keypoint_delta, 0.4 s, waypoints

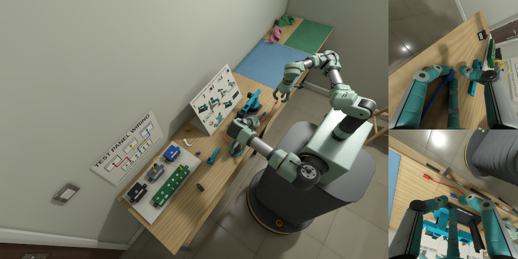R 452 1067 861, 0 100 0, -62 0 -78, 24, tips 0 -20 147, 17 10 146, -18 10 146. L 126 1231 565, -55 53 -64, -34 -85 -40, 22, tips 0 22 147, 17 -8 147, -16 -8 147. Base. Camera 2069, -9 85 52, 99 10 0

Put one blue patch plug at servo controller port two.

R500500500503500504497500497t500500500i500500500m500500500 L500501500508516508494482492t500500500i490501501m508502501 B500500500
